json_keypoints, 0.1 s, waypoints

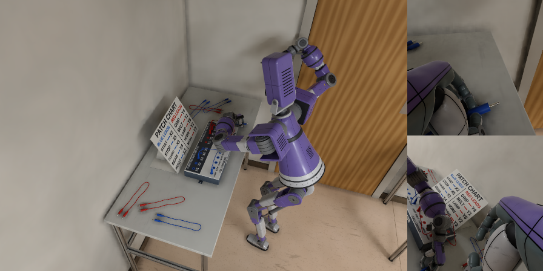R 291 -377 419, 16 21 -96, 58 77 27, 10, tips 17 29 106, 18 65 108, 6 43 74, -10 40 66. L 400 -225 -3, -43 -25 -87, -50 86 0, 1, tips 18 -34 106, 19 -56 108, 7 -45 64, -10 -43 57. Base. Camera -306 1232 1466, 42 -57 -70, -81 -59 -1
{"right": {"points": [271.4, -402.0, 534.9, 282.2, -388.3, 415.2, 299.8, -365.2, 423.2], "thumb": [17.5, 29.1, 106.0], "index": [17.7, 65.2, 108.1], "middle": [5.9, 43.2, 74.2], "ring": [-9.8, 40.3, 65.9]}, "left": {"points": [451.8, -195.0, 101.2, 395.0, -216.3, -2.9, 405.7, -234.6, -2.8], "thumb": [18.4, -34.2, 106.0], "index": [18.5, -56.1, 107.9], "middle": [6.7, -44.8, 63.9], "ring": [-10.2, -42.8, 56.8]}, "base": [0.0, 0.0, 0.000]}

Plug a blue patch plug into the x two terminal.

{"right": {"points": [272.1, -402.1, 535.5, 282.4, -389.0, 415.7, 300.9, -364.7, 424.1], "thumb": [17.5, 29.0, 106.0], "index": [17.4, 65.8, 107.9], "middle": [5.8, 43.5, 73.7], "ring": [-9.9, 40.6, 65.2]}, "left": {"points": [450.9, -194.5, 103.9, 394.4, -216.0, -0.2, 404.7, -233.6, -0.2], "thumb": [19.1, -38.2, 104.1], "index": [20.1, -51.1, 104.8], "middle": [6.7, -44.9, 63.0], "ring": [-10.2, -42.8, 55.8]}, "base": [-0.1, 0.1, 0.000]}
